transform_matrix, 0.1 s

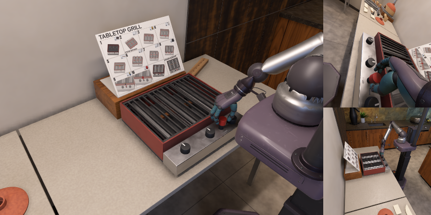R 326 -47 127, -1 0 -100, 46 89 0, 40, tips 15 19 125, 24 74 126, 6 74 125, -10 40 66, -21 39 59. Base. Camera -126 641 833, 61 -48 -64, -62 -79 1
matrix: -0.886 0.464 -0.010 0.326 0.464 0.886 0.004 -0.047 0.011 -0.002 -1.000 0.127; gripper: 0.040; thumb: 0.015 0.019 0.125; index: 0.024 0.074 0.126; middle: 0.006 0.074 0.125; ring: -0.010 0.040 0.066; little: -0.021 0.039 0.059
base: 0.000 0.000 0.000

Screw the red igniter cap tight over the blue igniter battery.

matrix: -0.886 0.464 -0.010 0.326 0.464 0.886 0.003 -0.047 0.010 -0.002 -1.000 0.127; gripper: 0.034; thumb: 0.015 0.025 0.125; index: 0.024 0.068 0.126; middle: 0.006 0.069 0.125
